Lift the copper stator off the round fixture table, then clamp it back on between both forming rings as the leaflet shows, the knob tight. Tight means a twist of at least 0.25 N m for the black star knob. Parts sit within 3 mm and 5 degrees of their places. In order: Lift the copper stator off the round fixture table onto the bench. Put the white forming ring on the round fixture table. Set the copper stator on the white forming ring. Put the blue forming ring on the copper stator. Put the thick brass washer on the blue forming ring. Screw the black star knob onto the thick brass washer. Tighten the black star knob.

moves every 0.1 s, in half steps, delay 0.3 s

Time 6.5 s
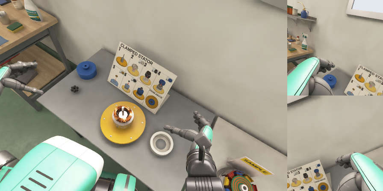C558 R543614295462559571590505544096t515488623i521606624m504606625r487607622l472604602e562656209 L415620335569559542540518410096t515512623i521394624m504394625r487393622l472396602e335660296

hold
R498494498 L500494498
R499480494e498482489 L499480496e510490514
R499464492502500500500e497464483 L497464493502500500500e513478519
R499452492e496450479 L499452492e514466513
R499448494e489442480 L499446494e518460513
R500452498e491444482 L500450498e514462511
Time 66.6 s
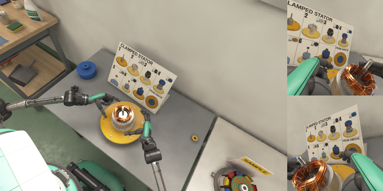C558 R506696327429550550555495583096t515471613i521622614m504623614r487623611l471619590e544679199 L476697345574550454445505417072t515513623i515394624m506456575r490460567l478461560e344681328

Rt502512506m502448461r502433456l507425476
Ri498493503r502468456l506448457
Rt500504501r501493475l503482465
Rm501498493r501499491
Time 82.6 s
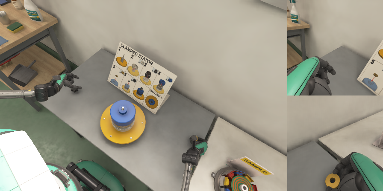C558 R602727316500574567600500500018t517523624i516569625m506544572r490540564l479539557e541686206 L421695383567568529541499409038t515490624i515417626m506456574r490460566l478461560e324639315

Rm500500497r500500497l500500498 L453550512500484502500
L470534509500488502500
Rm500500497r500501497l500501498 L485516505
L496506501
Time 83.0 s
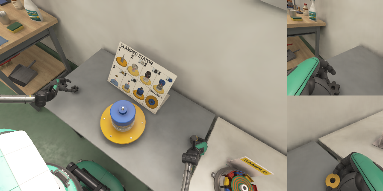C558 R602727316500574567600500500018t516523624i515569625m506544568r490540561l479540555e541686206 L406711387560569540555500417038t515490624i515417626m506456574r490460566l478461560e324639314

hold
Rm500501498r499501499l500501499
hold
hold
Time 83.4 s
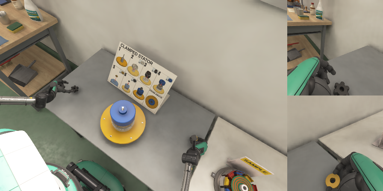C558 R602727316500574567600500500018t516523624i515569625m506544565r491541557l479541552e541686206 L402716389557570543560500420038t515490624i515417626m506456574r490460566l478461560e324641315

Rr500501499l500500499
L504500503
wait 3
R500494500
R498480500
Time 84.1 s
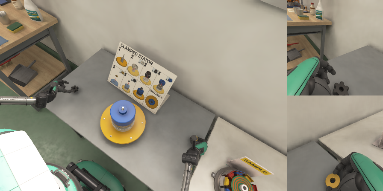C558 R602727316500574567600500500018t516523624i515569625m506545563r490543556l478542551e541686206 L402716389557570543559500420038t515490624i515417626m506456574r490460566l478461560e324641315

R494462501t500512497i502488498
R486450502500498500500t501508498i501493499e510476490
R468446507500494500500t501507499i501493499l500500501
R454448510500492500500t501508498i501491498
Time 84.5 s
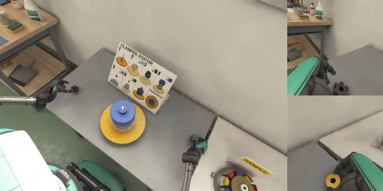C558 R602725316500574567600500500018t515523624i515569625m506545563r490543556l478541551e542686206 L402716389557570543559500420038t515490624i515417626m506456574r490460566l478461560e324641315

R437444511500488500500t501510498i501490498
R427436513500486500500t502512497i502488497l501500500
R418432516500486502500t502513497i502487497
R416430516500486502500t502514497i502486496
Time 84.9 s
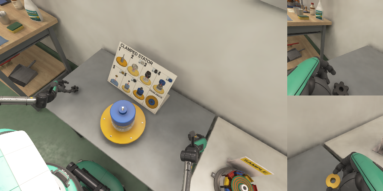C558 R594714317498574567600500504019t515523624i515570625m506545563r490543556l478542551e543681203 L402716389557570543560500420038t515490624i515417626m506456574r490460566l478461560e324641315

R416430516500484500500
R418430518500484500500e509484508
R418430516500486500500
R418430516500486502500
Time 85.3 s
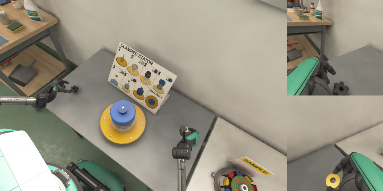C558 R576699321491574566599500514018t515523624i515569625m506545563r490543556l478542551e544678201 L402716389557570543560500420038t515490624i515417626m506456574r490460566l478461560e324641315

R418430518500484502500
R418430518500484500500
R418430516500484500500
R418432516500486500500
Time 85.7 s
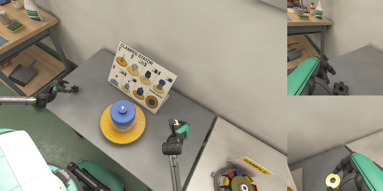C558 R558685324484574565597500524018t515523624i515569625m506545563r490543556l478542551e546676204 L402716389557570543559500420038t515490624i515417626m506456574r490460566l478461560e324641315

R416434518500486500500e502490555
R414436517500484502500
R409444519500484502500
R405454518500484500500
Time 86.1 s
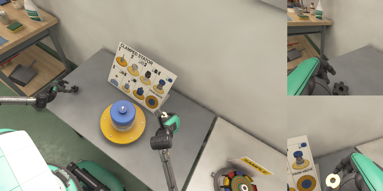C558 R540670327477574563594500534018t515523624i515569625m506545563r490543556l478542551e547676213 L402716389557570543560500420038t515490624i515417626m506456574r490460566l478461560e324641315

R401470519500482500500
R399488521500482500500
R399512521500482500500e483508552
R403530517500482500500e483514540
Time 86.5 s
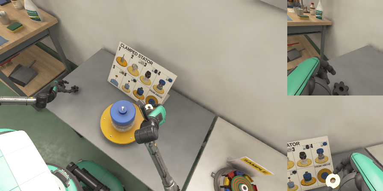C558 R520659331470575560589500545018t515523624i515569625m506545563r490543556l478542551e546673227 L402716389557570543560500420038t515490624i515417626m506456574r490460566l478461560e324641315

R418540514502486502500e483520527
R437540511502488502500
R462534506500492500500
R484528501
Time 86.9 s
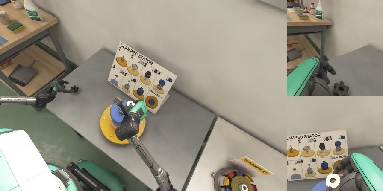C558 R499663335463575555583500556018t515523624i515569625m506545563r490543556l478542551e542675239 L402716389557570543560500420038t515490624i515417626m506456574r490460566l478461560e324641315

R496514499
hold
hold
R500506500502500502500
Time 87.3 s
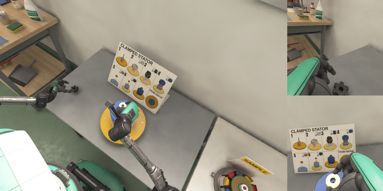C558 R492670337460575553580500560018t515523624i515569625m506545563r490543556l478542551e540679241 L402716389557570543559500420038t515490624i515417626m506456574r490460566l478461560e324641315

R500512500
R500512498502500502500
R500512498
R500516500
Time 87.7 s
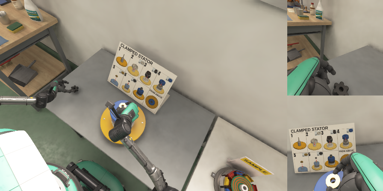C558 R492671337459574554580500560018t515523624i515569625m506545563r490543556l478542551e540680241 L402716389557570543559500420038t515490624i515417626m506456574r490460566l478461560e324641315

R500520500
R500520500
R502518498
R500510498
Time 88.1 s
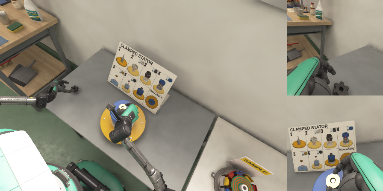C558 R492674337459573554580501560018t515523624i515569625m506545563r490543556l478542551e540682239 L402716389557570543559500420038t515490624i515417626m506456574r490460566l478461560e324641315

hold
hold
hold
R500500500t501507499i501493499
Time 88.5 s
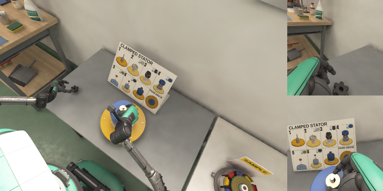C558 R492677337459573554580501560018t516523624i515569625m506545563r490543556l478542551e540683237 L402716389557570543559500420038t515490624i515417626m506456574r490460566l478461560e324641315

Rt500499500i500499500
Ri500501500
Rt500499500i500502500
R500500500t500498500i500502500
Rt500497500i500503500
Rt500494500i500506500m500499504r500500503l500499501
Rm500500506r500499504l500498505
Rt499497500m500500506r500498507l500499504
Rm500500506
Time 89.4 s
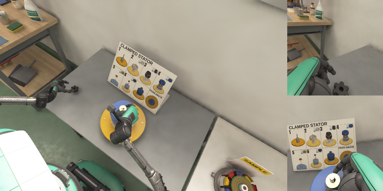C558 R492678337459573554580501560024t516520624i515573625m506545563r490543556l478542551e540683237 L402716389557570543559500420038t515490624i515417626m506456574r490460566l478461560e324641315

R500498498i500501500m500499505r500500504l501499503 L500500500
R505492493r500500502 L504510503
R511484486m500500502r500500502l501499503 L507522507500498500500
R523476472 L510534510
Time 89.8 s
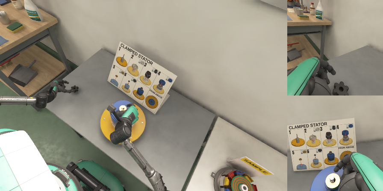C558 R492678337459573554580501560030t515516624i515578625m506544571r490541563l478540556e540683237 L402716389557570543559500420038t515490624i515417626m506456574r490460566l478461560e324641315

R536474458t500497500i500503500r500500502 L512540512
R556488447503496505500l500500501e527482405 L513536508
R573504442507492507500t500497500e526476364 L509526506t500497500i500502500
R584514440510488510500e516464342 L506514503t500495500i500504500
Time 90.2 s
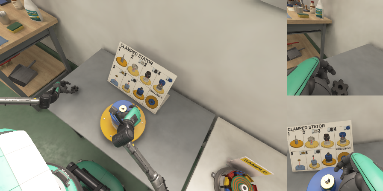C558 R496674332459573554580500560030t515516624i515578625m506544574r490541565l479539559e541682234 L404721391557570543560500420038t515490624i515417626m506456574r490460566l478461560e325647317

R583522442510488510500e506436339 Lt500495500i500504500
R583524442510488510500e493400346 Lt500496500i500505500
R581520443511488508500 L498500500t500496500i500505500
R574518450511490508500 Li500505500
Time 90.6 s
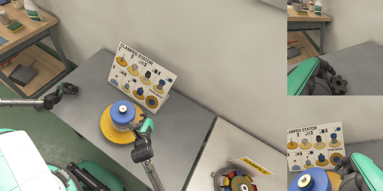C558 R511675320452568555576501565034t515513624i515581625m506544574r490541566l479539559e546677208 L406726392557570543560500420034t515487624i515419626m506456574r490460566l478461560e327653319

R565516457509490508500 Lt500496500i500506500
R552510469507494505500 Lt500496500i500506500
R540504479506498503500 Lt500496500i500506500
R520502489 Lt500501500i500507500
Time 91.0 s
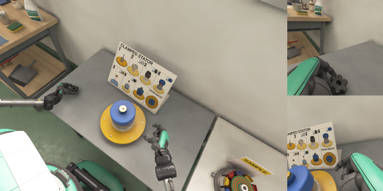C558 R526680308443561555570501571035t515512624i515581625m506544574r490541566l479539559e543650181 L406726392557570543560500420027t515483624i515425626m506456574r490460566l478461560e327654319

R505502495 L500498500t500495499i500507498
Lt500490498i501510497m500500497r500500497l501500497
Lt501488498i501508498
Lt501487498i501509498m500500497r500500497
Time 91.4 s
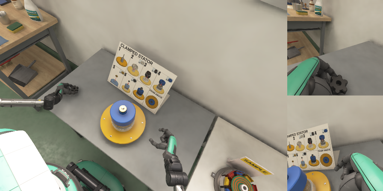C558 R533681305441558556569500573035t515512624i515581625m506544574r490541566l479539559e539638177 L406727392557570543560500420024t515482625i515430626m506456574r490460566l478461560e327654319

Lt501489498m500500497r500500497l501499497
Lm500500497
Lm500500497r500500497
Lm500500497r500500497l500500498
